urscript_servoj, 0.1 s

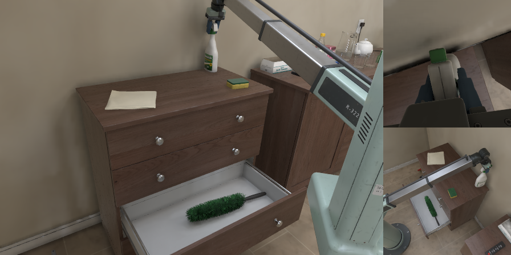R joints -36 107 319 326 0 -87 0, 1003 680 1124, 28 20 -94, 58 -81 0, 33. Camera -583 432 1355, 86 19 -47, 23 -97 3
servoj([-0.6201, 1.8620, 0.319, 0.326, 0.0008, -1.5144, 0.0021])
rq_move(166)

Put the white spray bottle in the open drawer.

servoj([-0.6201, 1.8653, 0.319, 0.325, 0.0010, -1.5178, 0.0015])
rq_move(255)
